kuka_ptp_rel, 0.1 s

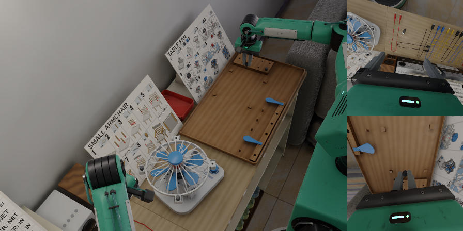R joints 83 77 -89 82 -91 85 -90, 551 -622 153, 0 0 -100, 100 9 0, 13. L joints 106 56 -76 101 105 -115 49, 536 333 429, 0 0 -100, 0 100 0, 110. Torso joints 609. Base. Camera 140 598 1322, 37 -53 -76, -87 -47 -10

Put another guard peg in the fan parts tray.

R: PTP_REL {A1 3.23, A2 0.17, A3 -4.21, A4 -3.04, A5 1.36, A6 -0.78, A7 -2.69}
R: GRIP(0.3)
L: PTP_REL {A1 0.32, A2 -0.21, A3 0.10, A4 -0.36, A5 0.18, A6 -0.36, A7 -0.03}
SET_torso({t1 -3.8})
